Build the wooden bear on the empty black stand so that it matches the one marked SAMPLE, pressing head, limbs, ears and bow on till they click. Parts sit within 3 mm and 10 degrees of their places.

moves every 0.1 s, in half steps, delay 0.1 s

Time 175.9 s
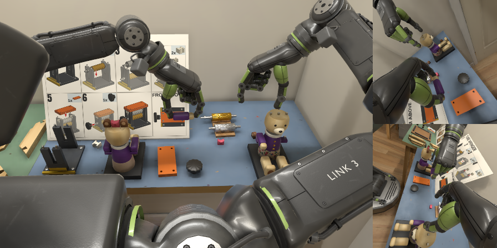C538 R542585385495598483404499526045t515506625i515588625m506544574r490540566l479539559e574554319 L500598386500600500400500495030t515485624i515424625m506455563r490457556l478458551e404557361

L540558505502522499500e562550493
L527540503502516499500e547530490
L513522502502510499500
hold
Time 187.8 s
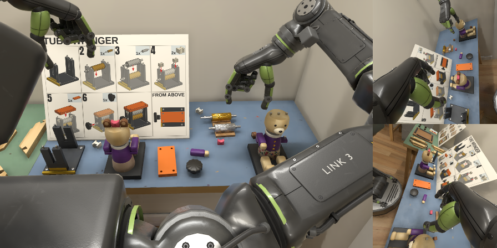C538 R533587386495598480403500523045t515506625i515588625m506544574r490540566l479539559e572553322 L444553374500600500421501439042t515493624i515414625m506457574r490459565l479461560e355522332

R428534506494490501500
R441538505494490501500
R452540504494490501500
R462546501
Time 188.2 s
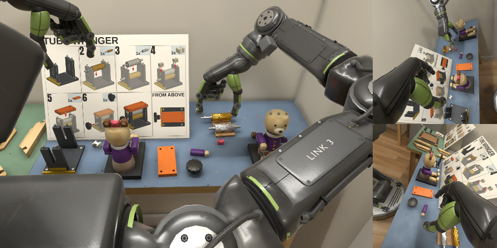C538 R517594388497597474401500515045t515506625i515588625m506544574r490540566l479539559e568553330 L444553374500600500421501439042t515493624i515414625m506457574r490459565l479461560e355522332

R470554500t500501500i501498500
R476564497t500507500i501493500m500500499r500500499l500500499
R478572498t500502500i500498500m500499500r500501500l500500501
R486574499t499500500i500501500m500500501r500500501e497520511
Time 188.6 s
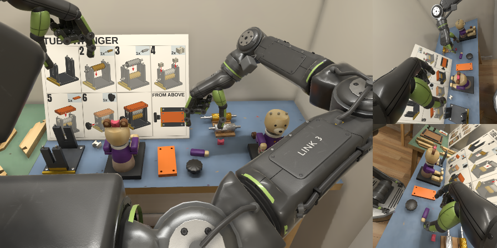C538 R510607388497596472401501512043t515507625i515586625m506544574r490540566l479539559e566557334 L444553374500600500421501439042t515493624i515414625m506457574r490459565l479461560e355522332

R490568499t500498500m500500501r500500501l500500501
R495550498
R496530497
R499512498
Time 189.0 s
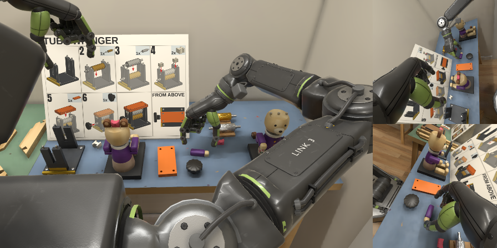C538 R508621388497596472401501512042t515508625i515586625m506544575r490540566l478539560e566561337 L444553374500600500421501439042t515493624i515414625m506457574r490459565l479461560e355522332

hold
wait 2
R499498498
R499502498
R499508498500498500500
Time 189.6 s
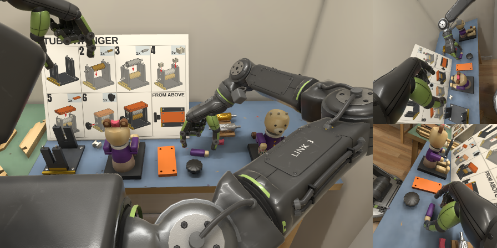C538 R508623388497596473401500512042t515508625i515586625m506544575r490540566l478539560e566562337 L444553374500600500421501439042t515493624i515414625m506457574r490459565l479461560e355522332

R502510499
R502508499499498503500
R501508497
R499508498500500500500
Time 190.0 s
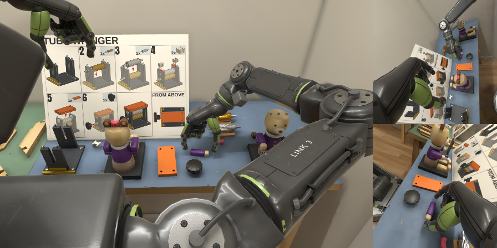C538 R509626388496596472401499511042t515508625i515586625m506544575r490540566l478539560e566563337 L444553374500600500421501439042t515493624i515414625m506457574r490459565l479461560e355522332

R499508498 L498498497
R499508498
R499506498
R499504498
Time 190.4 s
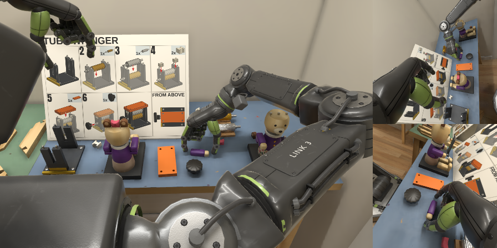C538 R509628388496596472401499511042t515508625i515586625m506544575r490540566l478539560e565564337 L444553374500600500421501439042t515493624i515414625m506457574r490459565l479461560e355522332

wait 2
Rt500502500i500498500
Rt500503500i500496500m500500499l501500499
R496500497t499500500i500499500l501500500
Rt500504500i500495500r500500499l500500499
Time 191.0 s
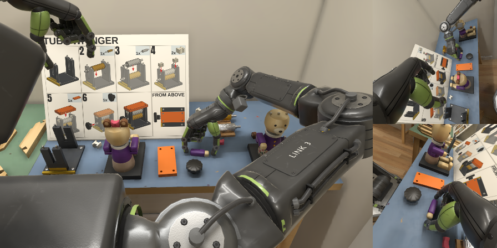C538 R509629388496596472401499511039t515510625i515584625m506544574r490540566l479539560e565565337 L444553374500600500421501439042t515493624i515414625m506457574r490459565l479461560e355522332

Rt500499500i500499500
Rt500505500i500494500
Rt500499500i500499500l501500500
Rt500511500i500488500r500500501
Rt500510500
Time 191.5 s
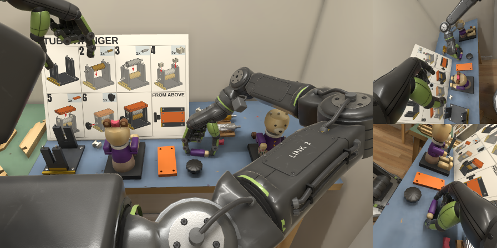C538 R509629388496596472401499511035t515512625i515580625m506544574r490540566l479539559e565565338 L444553374500600500421501439042t515493624i515414625m506457574r490459565l479461560e355522332

Rt500506500i500499500
Ri501494499r500500499
Rt501513498i501485497m500500497r500500497l500500498
R499498498t501520496i502476495
Rt502521496i502478495m500500497r500500497l501500497
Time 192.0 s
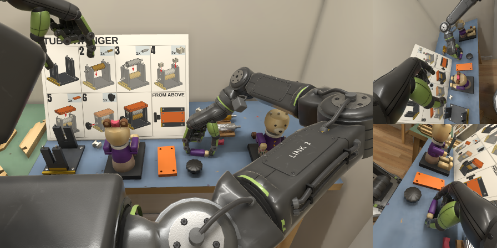C538 R509629388496596472401499511031t515514625i515577625m506544572r490540565l479539558e565565338 L444553374500600500421501439042t515493624i515414625m506457574r490459565l479461560e355522332

Rt502524496i503477495m500500497r500500497
Rm500500497l501501497
Rm500500497r500500497
Rm500500497r500500497l500500498
Rm500500497l500500498
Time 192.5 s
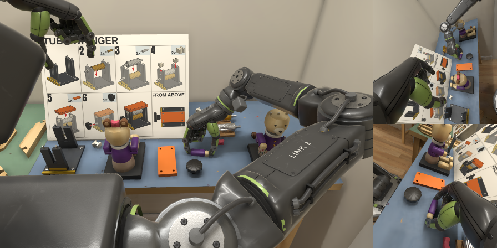C538 R509629388496596472401499511030t515514625i515576625m506544568r490540561l479540555e565565338 L444553374500600500421501439042t515493624i515414625m506457574r490459565l479461560e355522332

R499496498m500500497r500501497l500500498
R499486498
R497472499m500501498l500501499
R497454499e500478496
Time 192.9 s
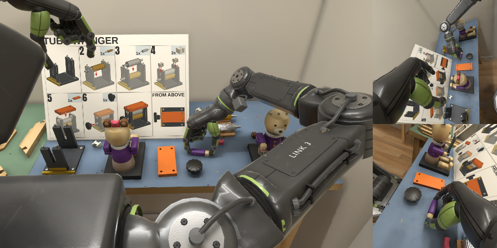C538 R509628388496596472401499511030t515514625i516576625m506544565r490541558l479540552e566564337 L444553374500600500421501439042t515493624i515414625m506457574r490459565l479461560e355522332

R498440501m500501498r500501499l500501499e498472497
R501430497502504499500
R503428494502508499500
R509424488502514499500r499501499l500501499
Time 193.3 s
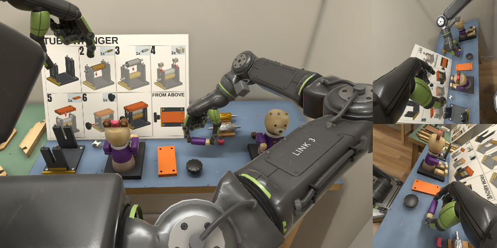C538 R509617389496596473401499512031t515514625i516576625m506545563r490541557l479541551e566560336 L444553374500600500421501439042t515493624i515414625m506457574r490459565l479461560e355522332

R514420483502522499500
R520420478502524499500e525480450
R525428475503524498500
R528442476503526498500
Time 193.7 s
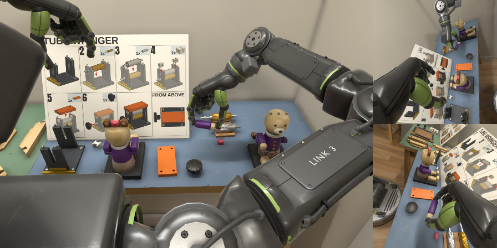C538 R512600385493597475404500526031t515514625i516576625m506545562r490542556l478542551e571556327 L444553374500600500421501439042t515493624i515414625m506457574r490459565l479461560e355522332

R529458477502528499500
R530470481503528496500
R532474480503530496500
R536476478503530496500
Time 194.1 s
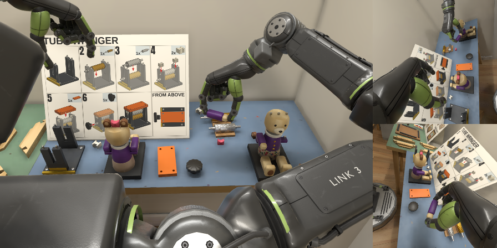C538 R519591381490597479411500546031t515514625i516576625m506545562r490542556l478542551e576557316 L444553374500600500421501439042t515493624i515414625m506457574r490459565l479461560e355522332

R541480479503530496500
R546482479504530495500
R548484480504532495500
R549486482503532496500
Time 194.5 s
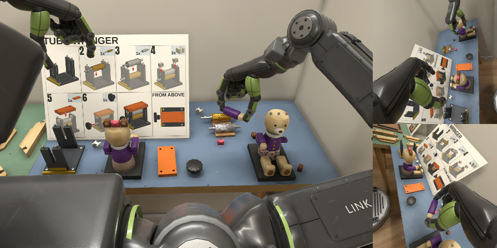C538 R528587377488598485424501565031t515515625i516576625m506545562r490542556l478542551e580563306 L444553374500600500421501439042t515493624i515414625m506457574r490459565l479461560e355522332

R550486483503530496500
R552488487503530496500
R550492491503530496500
R553496496503530496500
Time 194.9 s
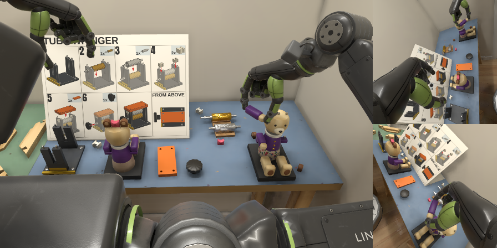C538 R540584374487599490442501581031t515515625i516576625m506545562r490542556l478542551e582570298 L444553374500600500421501439042t515493624i515414625m506457574r490459565l479461560e355522332

R555498499502530495500
R564502503502532495500
R573506508503532496500e498522488
R573512508501530497500e499524489
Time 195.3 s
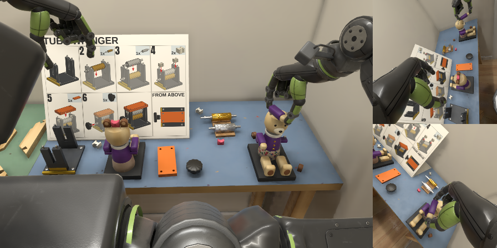C538 R553584374488599495462500593031t515515625i516576625m506545562r490542556l478542551e582575293 L444553374500600500421501439042t515493624i515414625m506457574r490459565l479461560e355522332

R569516510500530496500
R552522512501528497500
R531528515500524500500
R514542517499518503500
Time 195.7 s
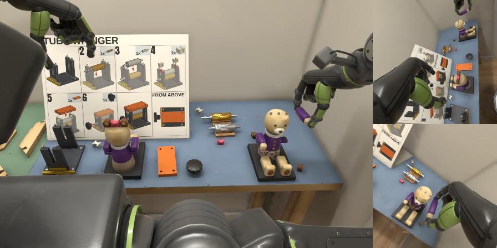C538 R567589377488599498484500599031t515515625i516576625m506545562r490542556l478542551e582579291 L444553374500600500421501439042t515493624i515414625m506457574r490459565l479461560e355522332

R503560521499512507500
R497566520501508511500
R494560517501504511500
R492546511500502509500
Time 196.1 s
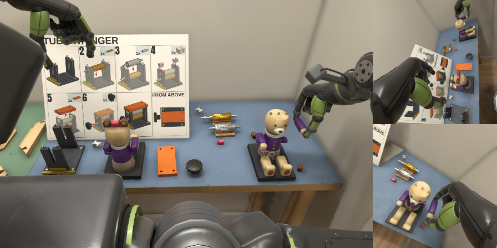C538 R569601382483599499494500600031t515515625i516576625m506545562r490542556l478542551e582581289 L444553374500600500421501439042t515493624i515414625m506457574r490459565l479461560e355522332

R492532507501500506500
R492516502500500504500
hold
hold
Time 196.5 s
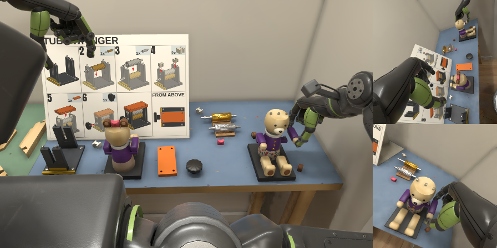C538 R568608383477597499495500600031t515515625i516576625m506545562r490542556l478542551e582582288 L444553374500600500421501439042t515493624i515414625m506457574r490459565l479461560e355522332

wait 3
R498496501
hold
hold
R497498499
R497498499501500502500
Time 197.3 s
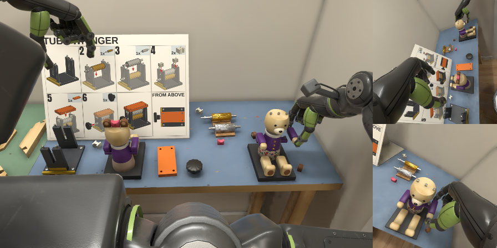C538 R567608384477597499495500600031t515515625i516576625m506545562r490542556l478542551e582581288 L444553374500600500421501439042t515493624i515414625m506457574r490459565l479461560e355522332

R495498498502500503500
R493500499
R491500500501500502500e499508503
R493500499500500504500
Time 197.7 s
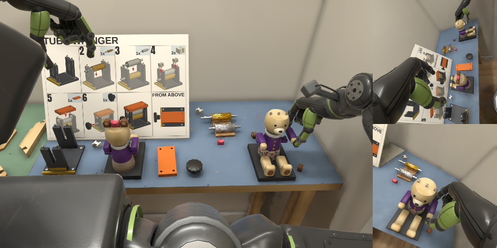C538 R567609384476597499495500600031t515515625i516576625m506545562r490542556l478542551e582582288 L444553374500600500421501439042t515493624i515414625m506457574r490459565l479461560e355522332

R492498498500500504500
R492500498500500504500
R492500498
R495500498501500502500
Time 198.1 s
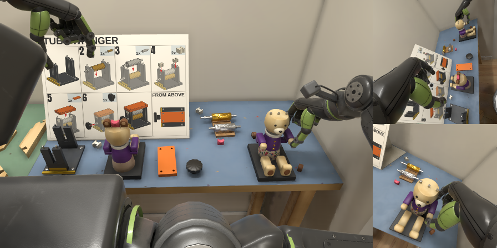C538 R565609383472596499495499600031t515515625i516576625m506545562r490542556l478542551e582583288 L444553374500600500421501439042t515493624i515414625m506457574r490459565l479461560e355523332

hold
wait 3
R500500500
hold
R497500499
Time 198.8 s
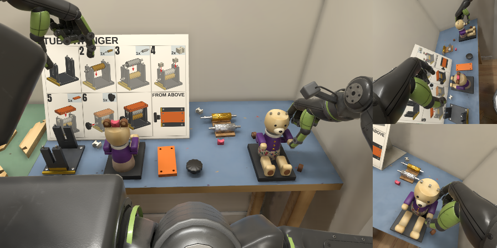C538 R565610383472596500495499600031t515515625i516576625m506545562r490542556l478542551e582583287 L444553374500600500421501439042t515493624i515414625m506457574r490459565l479461560e355523332

hold
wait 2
R499498498
R499500498
R500500500
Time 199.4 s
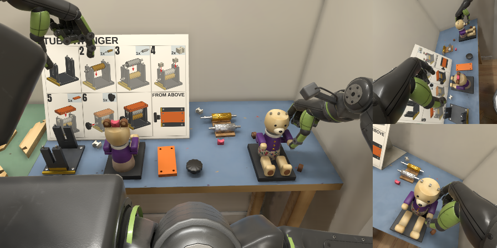C538 R565610383472596500495499600031t515515625i516576625m506545562r490542556l478542551e582583287 L444553374500600500421501439042t515493624i515414625m506457574r490459565l479461560e355523332

R500500500
hold
R497500499
R497502499
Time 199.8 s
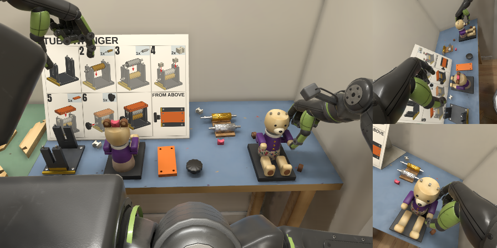C538 R565610384472596500495499600031t515515625i516576625m506545562r490542556l478542551e582583287 L444553374500600500421501439042t515493624i515414625m506457574r490459565l479461560e355523332

hold
R498504497
hold
R497504499
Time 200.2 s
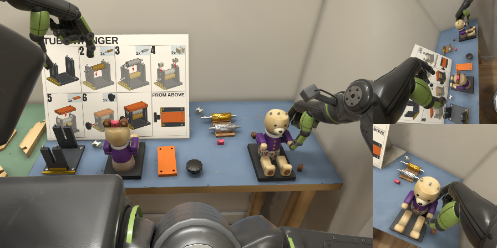C538 R565611383472596500495499600031t515515625i516576625m506545562r490542556l478542551e582584287 L444553374500600500421501439042t515493624i515414625m506457574r490459565l479461560e355523332

R498500501
R498500501
R497502499
R499502498
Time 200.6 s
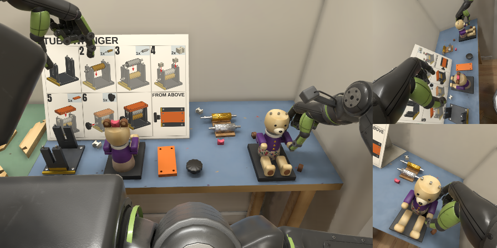C538 R565612383472596500495499600031t515514625i516576625m506545562r490542556l478542551e582584287 L444553374500600500421501439042t515493624i515414625m506457574r490459565l479461560e355523332

R499502498
hold
R497502499
hold
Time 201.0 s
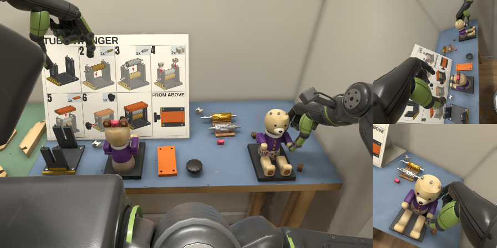C538 R565612383472596500495499600031t515515625i516576625m506545562r490542556l478542551e581584286 L444553374500600500421501439042t515493624i515414625m506457574r490459565l479461560e355523332

hold
R498498501
hold
hold
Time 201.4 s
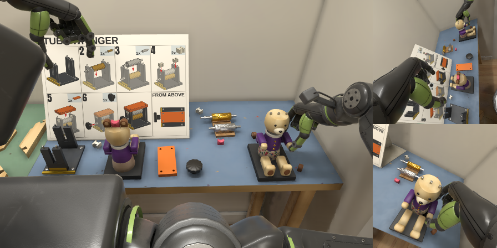C538 R565612383472596500495499600031t515514625i516576625m506545562r490542556l478542551e582584287 L444553373500600500421501439042t515493624i515414625m506457574r490459565l479461560e355523332

hold
hold
hold
R499500498t503523495r500501500
R499502498
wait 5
R497500499
R497498499
R497496499
R499494498
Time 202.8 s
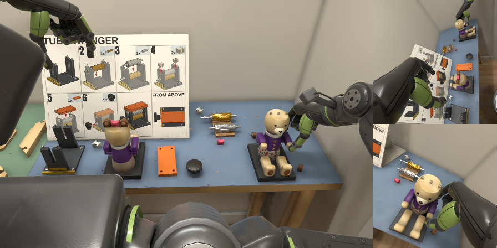C538 R565612383472596500495499600031t516515624i516576625m506545562r490543556l478542551e581584286 L444553374500600500421501439042t515493624i515414625m506457574r490459565l479461560e355523332

hold
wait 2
Rt500523496
R497494499
hold
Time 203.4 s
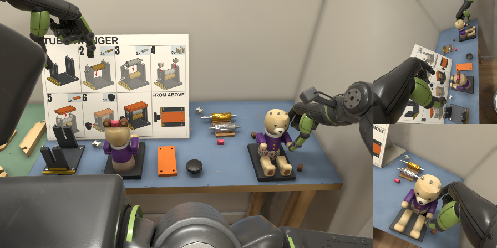C538 R565612383472596500495499600031t516515624i516576625m506545562r490543556l478542551e581584286 L444553374500600500421501439042t515493624i515414625m506457574r490459565l479461560e355523332

R500494500
R500494500
R499492498
hold
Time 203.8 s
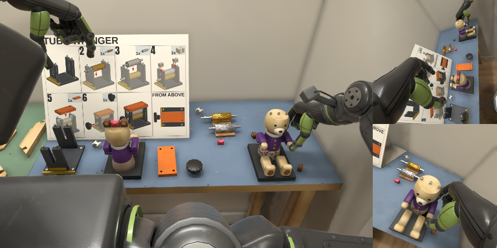C538 R565612383472596500495499600031t515515624i516576625m506545562r490543556l478542551e582584287 L444553374500600500421501439042t515493624i515414625m506457574r490459565l479461560e355523332

R499498498
hold
hold
hold
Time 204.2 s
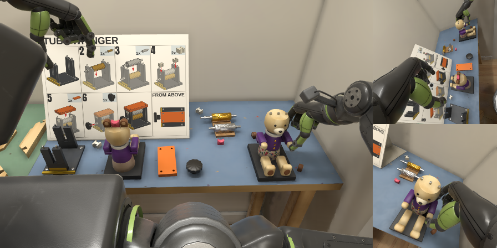C538 R565612383472596500495499600031t515515624i516576626m506545562r490543556l478542551e582584286 L444553374500600500421501439042t515493624i515414625m506457574r490459565l479461560e355523332

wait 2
R499498498
R499500498
R499502498
R497502499t501517497i501482496
Rt500506499i500494499
Rt500499500i500501500
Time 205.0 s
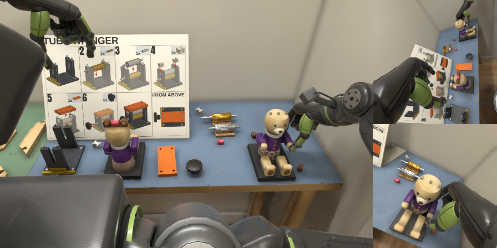C538 R565612383472596500495499600032t515514624i515576625m506545562r490543556l478542551e582584286 L444553374500600500421501439042t515493624i515414625m506457574r490459565l479461560e355523332

R499500498t500497500i501503500
Rt500495500i500505500
Rt500494500i500507500m500499505r500498503l500498504
Rt500497500m500499506r500498506l500499503
Ri500503500m500501507r500499504l501498506
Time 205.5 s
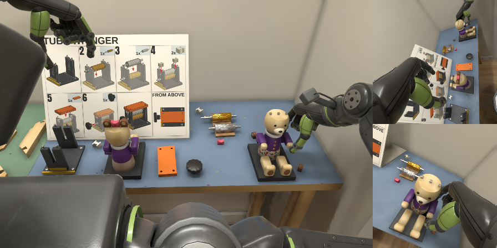C538 R565613383472596500495499600039t515509624i515582625m506545563r490543557l478541551e581584286 L444553374500600500421501439042t515493624i515414625m506457574r490459565l479461560e355523332

Rt500501500m500500506r500500502l501499503
Rm500500505r500500502l500500502
Rm500499504l500500502
Rr500500502
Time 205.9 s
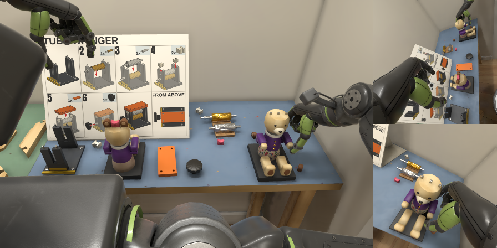C538 R565613383472596500495499600041t515509624i515585625m506544572r490541561l478539556e581584286 L444553374500600500421501439042t515493624i515414625m506457574r490459565l479461560e355523332

Rr500500502
Rm500500501r500500502l501500502
Rr500500502
R500496500
R504496500500500496500r500499501
R512496500499500494500r500499501
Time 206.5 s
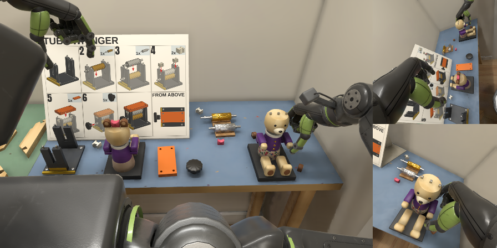C538 R565613383472596500495499600040t515509624i515585625m506544574r490541565l479539559e581584286 L444553374500600500421501439042t515493624i515414625m506457574r490459565l479461560e355523332

R518496499499500489500
R522496499499500487500t500501500i500499500
R521496500500506488500t500507500i500494500m500500499r500500499
R517498497501514493500t500504500i500496500m500499500r500500501
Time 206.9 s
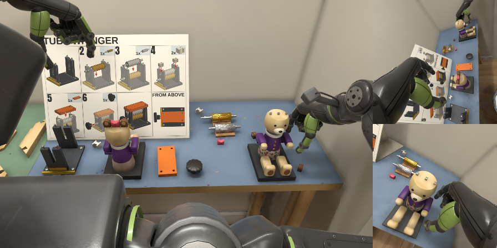C538 R569612383479598499495500600040t515509624i515585625m506544574r490540566l479539559e582583287 L444553374500600500421501439042t515493624i515414625m506457574r490459565l479461560e355523332

R517500493502520495500t500506500i500494500m500500499r500500499
R515502490503522496500t500502500i500497500m500500501r500500501
R510504490503522498500t500505500i500494500m500500499r500500499
R508504489503522498500t500503500i500498500m500500501r500500501
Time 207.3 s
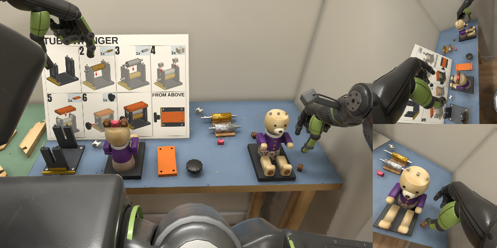C538 R574613382483599503508499600031t515515624i515578625m506543574r490540566l479539559e581585284 L444553374500600500421501439042t515493624i515414625m506457574r490459565l479461560e355523332

R505504488503522498500t500505499i500494499m500500499r500500499e494524481
R500506488503522498500t500502500i500498500m500500501r500500501
R498508488503520498500t500505499i500494499m500500499r500500499
R498512485503520498500t500502500i500499500m500500501r500500501
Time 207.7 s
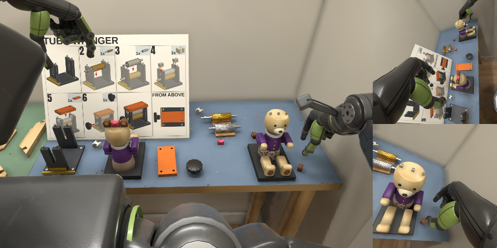C538 R575614380485599508525496597024t515519624i515573625m506543574r490540566l479539559e580589280 L444553374500600500421501439042t515493624i515414625m506457574r490459565l479461560e355522332

R498514485504522500500t500505500i500495500m500500499r500500499
R499516487503522501500t500502501i500499501m500500501r500500501
R498518488502520499500t500504500i500496500m500501500r500500499
R496518489502518499500t500501500i499500500m500500501r500500501
